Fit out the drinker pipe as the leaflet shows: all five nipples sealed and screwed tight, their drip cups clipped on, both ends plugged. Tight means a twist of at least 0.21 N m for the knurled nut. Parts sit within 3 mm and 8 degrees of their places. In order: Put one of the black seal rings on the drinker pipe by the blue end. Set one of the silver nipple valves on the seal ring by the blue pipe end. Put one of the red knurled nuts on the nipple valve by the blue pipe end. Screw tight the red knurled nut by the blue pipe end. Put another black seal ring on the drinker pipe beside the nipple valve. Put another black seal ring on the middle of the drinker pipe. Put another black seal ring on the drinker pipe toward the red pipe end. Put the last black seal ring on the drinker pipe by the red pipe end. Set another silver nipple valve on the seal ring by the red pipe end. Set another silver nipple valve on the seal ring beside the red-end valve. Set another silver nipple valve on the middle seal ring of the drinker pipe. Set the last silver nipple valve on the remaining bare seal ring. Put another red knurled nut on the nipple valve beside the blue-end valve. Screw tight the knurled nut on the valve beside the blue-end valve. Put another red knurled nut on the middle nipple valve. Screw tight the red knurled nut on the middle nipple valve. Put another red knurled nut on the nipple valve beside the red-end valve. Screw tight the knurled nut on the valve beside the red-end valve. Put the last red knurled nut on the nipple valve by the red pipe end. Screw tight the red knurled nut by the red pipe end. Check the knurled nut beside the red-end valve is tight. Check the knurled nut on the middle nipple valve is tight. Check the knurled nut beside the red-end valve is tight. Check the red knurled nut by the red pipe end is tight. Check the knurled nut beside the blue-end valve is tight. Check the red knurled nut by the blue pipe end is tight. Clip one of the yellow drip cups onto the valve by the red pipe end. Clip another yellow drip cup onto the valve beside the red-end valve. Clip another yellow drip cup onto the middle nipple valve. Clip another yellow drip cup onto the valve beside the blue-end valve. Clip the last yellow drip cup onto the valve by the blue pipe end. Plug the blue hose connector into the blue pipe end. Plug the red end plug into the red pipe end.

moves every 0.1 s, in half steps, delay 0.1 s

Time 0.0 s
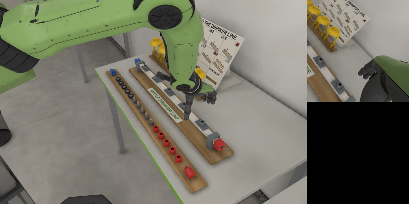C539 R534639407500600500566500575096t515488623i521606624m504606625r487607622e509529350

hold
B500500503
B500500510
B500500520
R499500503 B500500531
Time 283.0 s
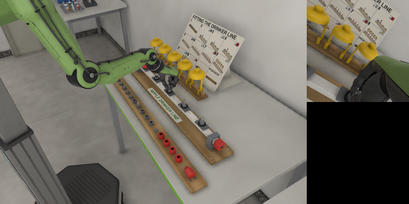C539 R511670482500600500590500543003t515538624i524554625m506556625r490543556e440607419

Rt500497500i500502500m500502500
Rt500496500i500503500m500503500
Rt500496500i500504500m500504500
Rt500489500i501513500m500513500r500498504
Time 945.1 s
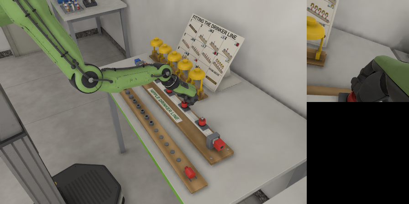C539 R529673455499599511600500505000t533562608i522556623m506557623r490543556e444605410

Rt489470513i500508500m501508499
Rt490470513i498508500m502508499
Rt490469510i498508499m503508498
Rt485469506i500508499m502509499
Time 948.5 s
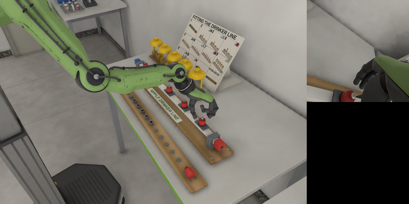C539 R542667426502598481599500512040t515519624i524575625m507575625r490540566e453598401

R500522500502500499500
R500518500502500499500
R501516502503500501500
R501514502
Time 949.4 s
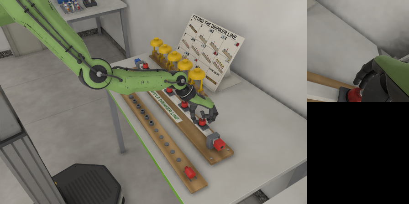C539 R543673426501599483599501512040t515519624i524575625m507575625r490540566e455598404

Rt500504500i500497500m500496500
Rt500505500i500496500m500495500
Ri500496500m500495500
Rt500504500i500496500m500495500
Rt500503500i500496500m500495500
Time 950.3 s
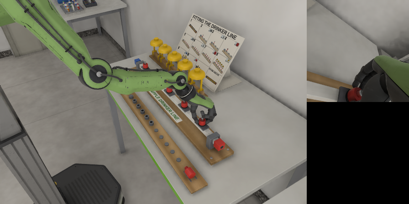C539 R543673426501599483599501512024t515527624i524566625m507565626r490540566e455598404

Ri500496500m500501499
Rt500502500i499500500m500498499
Rt501517496i498494498m499490497r500500499
Rt503529490i498488495m499485494r500500497
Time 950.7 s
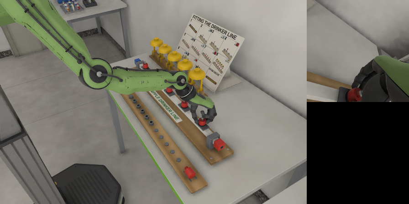C539 R543673426501599483599501512023t515526624i524564625m507564625r490540566e455598404

Rt503529489i498486495m499485494
Rt502529489i498486495m499484493r500500497
R500500500502502499500i498486495r500500497
R500500500504506499500
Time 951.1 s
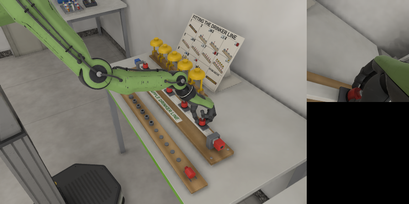C539 R543673426501599483599501512019t516529624i523562625m506563625r490540562e455598404

R499500498506508500500r500500497
R499500498506512500500
R499498498509516501500r500501497
R499500498511518501500t503531487i498486495m500483492
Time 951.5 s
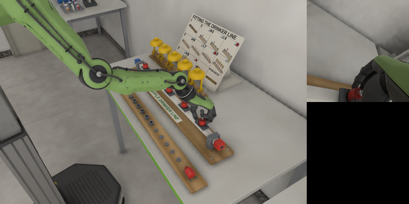C539 R543673426500599488600500505019t515529624i524562625m505563625r490540559e455598404

R499500496511518501500t504534485i497484494m500481491
R499498496510518499500t505538482i497483493m499479490r500501499
R499500498510518499500t506538482
R499500496510518499500m499478489r500501499
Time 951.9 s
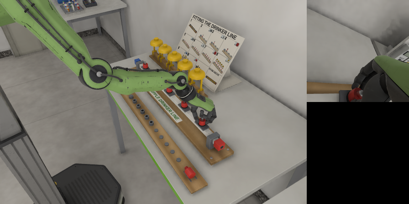C539 R543673426499600496600500493018t513529624i524561624m504563625r490542557e455598403

R501498496512518498500r500501499
R501498497511516496500
R501498497511516496500i496482493
R501498497511518496500
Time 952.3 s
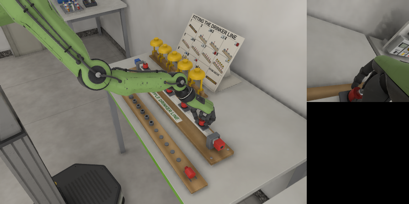C539 R542673426500600503598500481016t512530623i525561625m501561624r490543556e454598403

R501498496514518498500
R501498496511516496500
R499500496511514496500
R499500498510512497500t510537483i496481492
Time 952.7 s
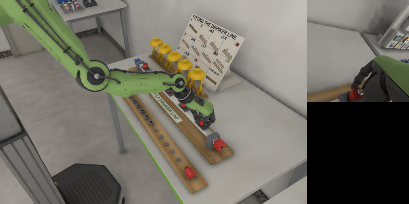C539 R543673426503599512596500471016t510530623i524561625m501561625r490543556e454598401

R499500498508510498500
hold
hold
Rt509528489i497485494m504483492
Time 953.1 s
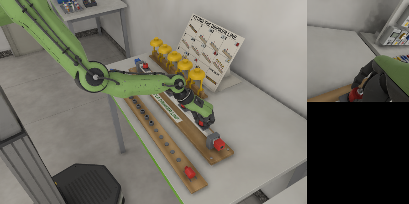C539 R543673426505599516594501466016t510530623i524561625m501561624r490543556e453598400

Rt503510497i499495498m502494498
R500500500t500499500i500501500m499501500
Rt499498500i499502500m498502500
Rt499498500i499503500m498504500
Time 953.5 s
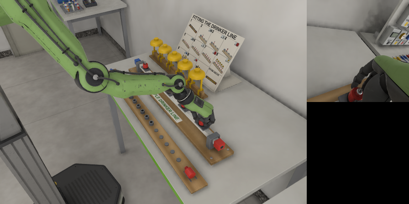C539 R543673426505599516594501466019t510528624i525563625m502562625r490543556e453598400

R500500500502500499500t500497500i499504500m499504500
Rt502490500i500511500m501511501r500498504
Rt504492501i499510500m503509501r500497506
R501498502500500500500i499506500m503506500r500498508
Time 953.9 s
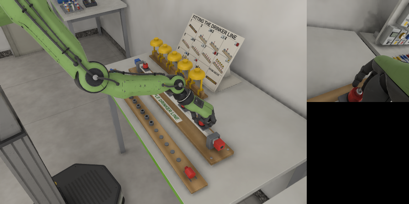C539 R543673426506599516594500465035t511521624i525571625m501571625r490541558e453598400

Rt502499501m504502500
Rt501501500r500500504
R498500501t501501500
Rm501500500
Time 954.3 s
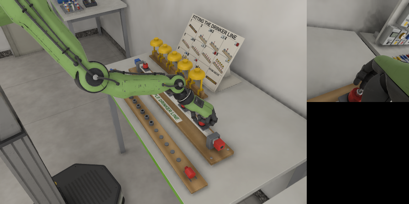C539 R543673426505599516594500465041t514519625i523575625m506574625r490540565e453598400

hold
hold
R501484502496500501500
R501466504494500502500
R500448506492500502500
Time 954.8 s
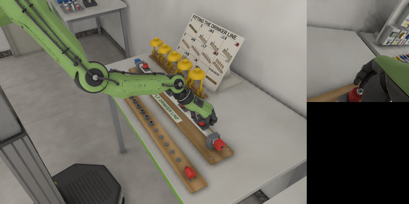C539 R543672426505599516594501466040t515519625i523575625m506574625r490540566e453599400

R492446515492500502500
R476460539500494500500
R461484562508488498500
R456498574506480498500
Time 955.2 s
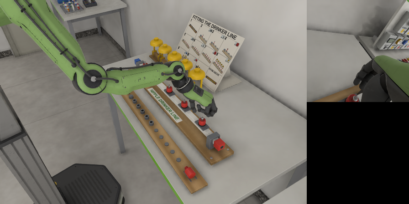C539 R541662429504599512594500467040t515519625i523575625m506574625r490540566e451599397

R462500573500472500500
R468500566494468502500
R472502557490468501500
R476502551490468501500
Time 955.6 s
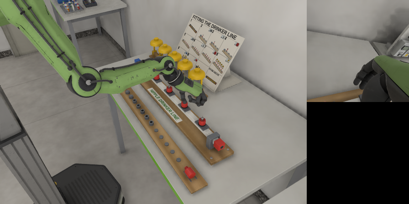C539 R533661443502599514599500484040t515519625i523575625m506574625r490540566e446602401

R475502549488468502500
R477500547487468500500
R478500544489468499500
R478500543489470499500
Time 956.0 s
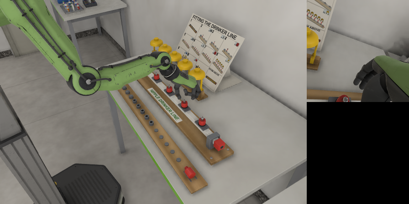C539 R528661453499600505600500507040t515519625i523575625m506574625r490540566e444604406

R477500541489470499500
R476500539489468497500
R476500539489468497500
R479500540489468497500
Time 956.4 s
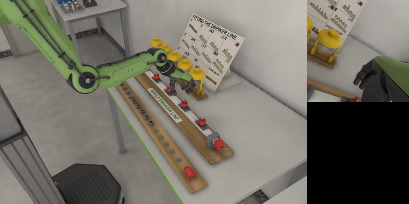C539 R524661460500600497596500529040t515519625i523575625m506574625r490540566e441606411

R479500540490470495500
R479500540490470495500
R479500540490468495500
R479500540491468492500
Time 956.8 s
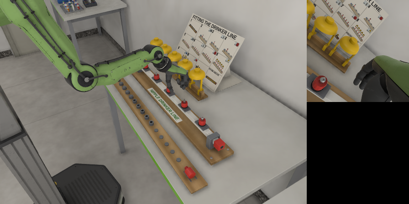C539 R520661468505599489587501549040t515519625i523575625m506574625r490540566e439607416

R477502541491468492500
R473502542491470492500
R472502546491468492500
R470502547491468492500
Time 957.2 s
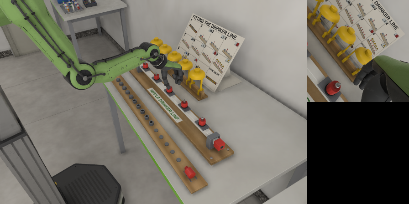C539 R516661476513598485574500567040t515519625i523575625m506574625r490540566e436608421

R468502552493468492500
R463500557495470491500
R460500567496470495500
R456500574500476500500
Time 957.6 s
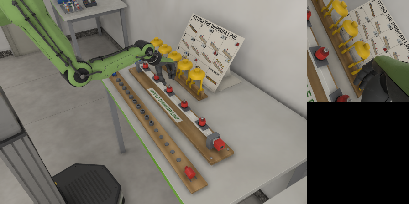C539 R510662486523596484557500582040t515519625i523575625m506574625r490540566e431608427

R456500583504484505500
R458500580505492511500
R460498575507496515500
R468512558506500513500
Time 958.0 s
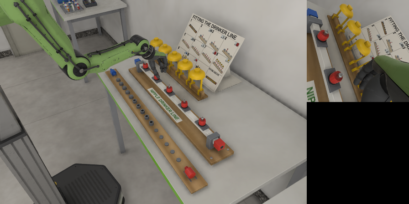C539 R501662502522597488546500589040t515519625i523575625m506574625r490540566e428607437

R479528542505500509500
R488536523
R496532508
R498528501
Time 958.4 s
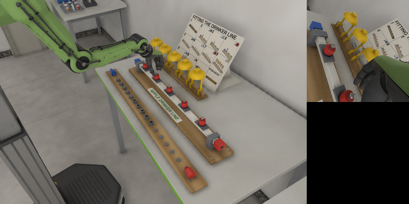C539 R497666511516598491545501589040t515519625i523575625m506574625r490540566e429605443

R500522500
R500518500
R500516500
R500510500
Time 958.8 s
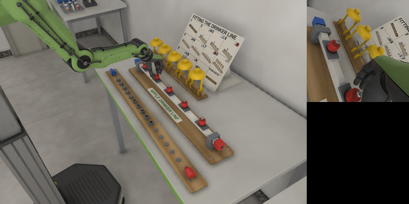C539 R496671511516598491545501589040t515519625i523575625m506574625r490540566e430604444

R500504500500500500500
hold
hold
Rt500505500i500496500m500495500
Rt500506500i500495500
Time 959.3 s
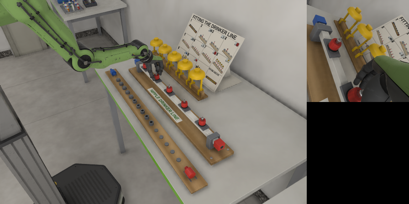C539 R496673511516598491545501589040t515519625i523574625m506574625r490540566e430604444

Ri500495500m500495500
Rt500505500i500495500m500495500
Rt500505500i500495500m500495500
Rt500505500i500495500m500495500
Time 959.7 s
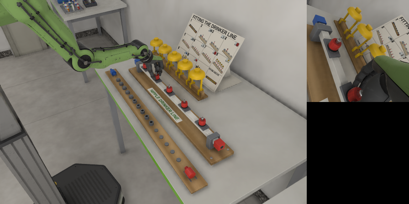C539 R496673511516598491545501589026t515526625i523568625m506567626r490540566e430604444

Rt500505500i500495500m500499500
Rt501508498i500496499m500495498
Rt502524491i498489496m500488494r500501498
Rt504535484i497483493m499482491r500500497
Rm499483492r500500497
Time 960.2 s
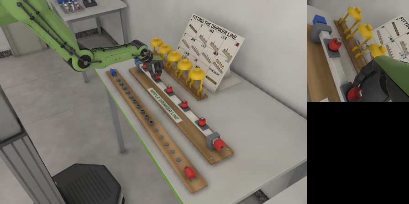C539 R496673511516598491545501589020t515530624i524565625m506565625r490540564e430604444

Rt504534485i498482494m499482493r500500497
Rr500500497
Rt505535484m500481492r500500497
Rt505537482i496482493m500481491r500500497
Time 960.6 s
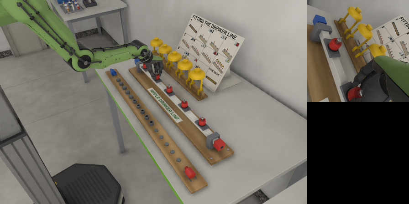C539 R496673511516598491546501589018t515531624i525563625m505564625r490540560e430604444

Rt505538481i496482493r500501497
Rt505539480i496481492m499480490
hold
Rr500501499
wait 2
R500500500503504501500r499501499
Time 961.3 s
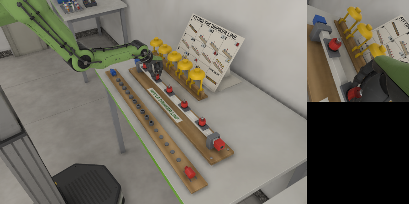C539 R496673511516598491546501589017t515531624i525563625m506564625r490542557e430604444

R502500499504510505500
R503500501505514509500
R503500501505516511500
R504498501505518511500
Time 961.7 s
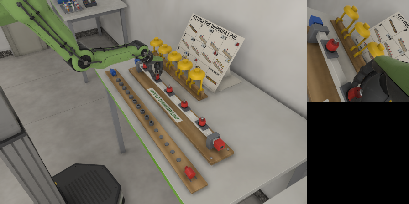C539 R496673511512599493551500586017t514531624i525562625m506564625r489543556e430604444

R504498499507518510500
R504498499507518510500t509539480
R504498499507518510500
R504498499507518510500
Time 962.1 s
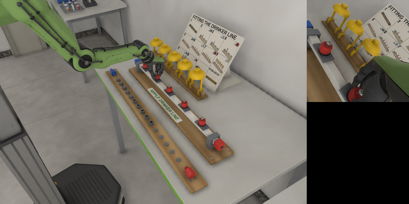C539 R496673511504600497561500579017t512531624i526562625m506564625r489543556e431604444

R504498499509520510500
R504498499509520510500
R503498497509520510500t513539480i495482493
R503498497509518508500
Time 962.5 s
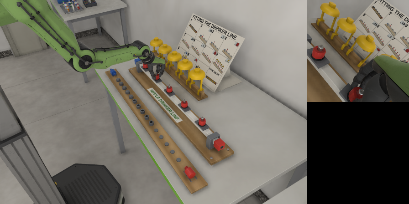C539 R496673511497600502570500571017t509531624i526561624m506565625r489543556e431604443

R503500497509516508500t516539480m499478489
R503500497506514506500
R503500497506512506500t517539480i495481492
hold
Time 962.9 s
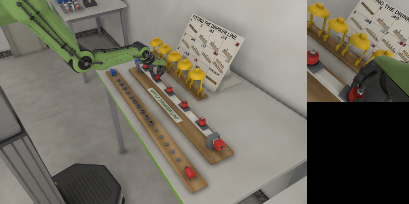C539 R496673511493599508578500563017t510531624i526562625m509565625r489543556e431604442

hold
Rt517539479i495480491
hold
R500500500501502502500t518540479m495478489
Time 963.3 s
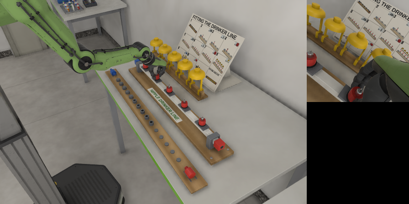C539 R497673511492599510580500561017t510531624i526562625m510565625r489543556e431605442

R500500500503506503500
R500500500505508503500t519540479
R502500499506510505500t520540478i495479490m502481491
R502500499508512504500
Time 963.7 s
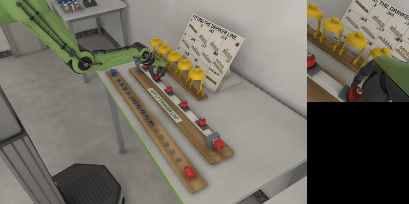C539 R496673511491599512581500558016t510532623i526563625m502562624r489543556e431605442

R501498502508514506500
R497498505508514506500t517539479i494476490
R497498505508512504500
R495498506506508505500
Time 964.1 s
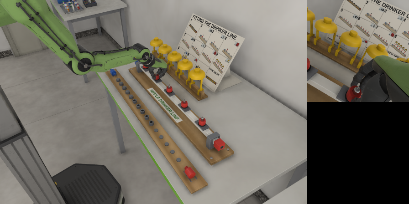C539 R497673510489598517586500551016t513532624i528563625m507563625r489543556e431605441

R496498508503506503500i492475489
hold
hold
R494498508i501478492
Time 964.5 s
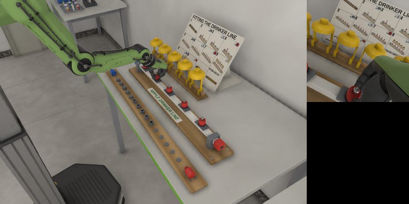C539 R497673510489597519587501549017t513531624i518564625m507562625r489543556e431605440

Rt514531487i502483494m498486494
Rt505511497i501494498m499495498
Rt500499500i499500500m500501500
Rt500498500i498501500m501503500
Rt501497500i499502500m501504500
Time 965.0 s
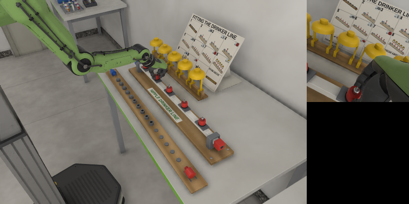C539 R497673510489597519587501548019t512530624i519566626m506562625r489543556e430605440

Rt502497500i499503500m501505500
Rt504488500i501510500m501510500r500498504
R499500498t504488500i502508500m500509501r501499505
Rt502493500i502504499m500506500r501499505
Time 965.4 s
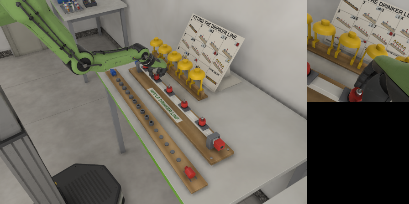C539 R496673511488597520587501548032t513524624i519571626m507569625r489542557e430605441

Rt501500500r500499506
Ri503500500r500499505
Ri503500500
Rr500500502
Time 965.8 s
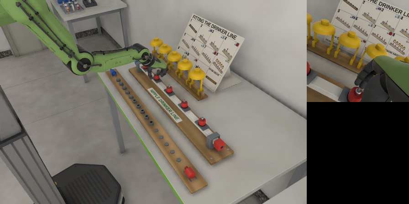C539 R496673511488597520588501548043t515518624i522575625m507575625r490540564e430605440

hold
R501500502
hold
hold
R498484501500498500500
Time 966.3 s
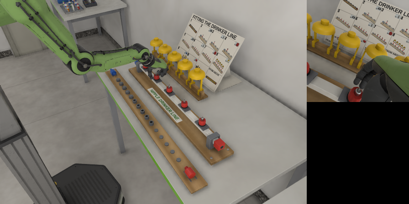C539 R497673511488597520588501548042t515518624i524575625m507575625r490540566e431605440

R497466499499496498500
R497446499499494496500
R499436496496490495500
R498428486491486492500
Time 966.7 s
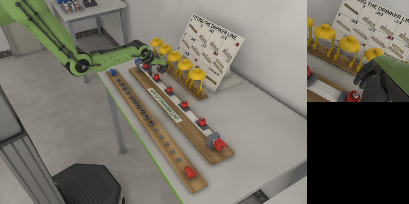C539 R496667511489598519586500550042t515518624i524575625m507575625r490540566e429606439

R494428468487484491500
R491442444484486490500
R490460426484490490500
R487472418485494492500
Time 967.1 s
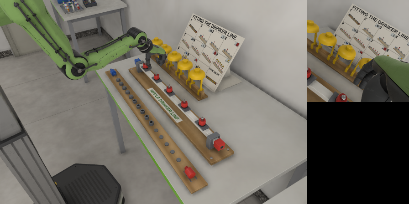C539 R496653504494599510581499559042t515518624i524575625m507575625r490540566e425608435

R488476420487498493500
R488480428491502497500
R491484438493506498500
R494490454496506499500
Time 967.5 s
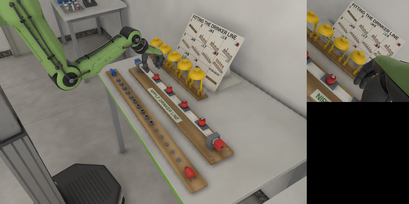C539 R493647488499600502580500561042t515518624i524575625m507575625r490540566e421611424

R496494466497506499500
R499496482
R500498492500502500500
hold
